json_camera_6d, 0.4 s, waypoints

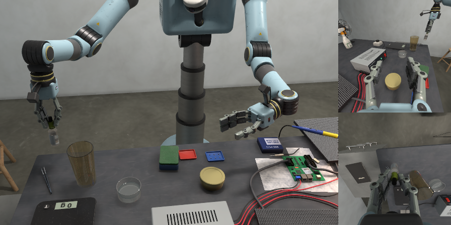R -376 33 940, -2 88 47, 100 -2 8, 16. L 182 54 882, -87 38 -31, -46 -40 79, 60. Camera 696, 0 -84 -54
{"right": {"position": [-0.376, 0.033, 0.940], "rotation": [-0.083, -0.465, 0.881, 0.996, -0.019, 0.083], "gripper": 0.016}, "left": {"position": [0.182, 0.054, 0.882], "rotation": [-0.174, -0.836, -0.520, -0.458, -0.399, 0.795], "gripper": 0.060}}

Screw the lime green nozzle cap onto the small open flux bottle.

{"right": {"position": [-0.399, 0.083, 0.982], "rotation": [-0.003, -0.540, 0.842, 1.000, -0.005, 0.000], "gripper": 0.000}, "left": {"position": [0.182, 0.054, 0.881], "rotation": [-0.174, -0.836, -0.520, -0.457, -0.399, 0.795], "gripper": 0.060}}
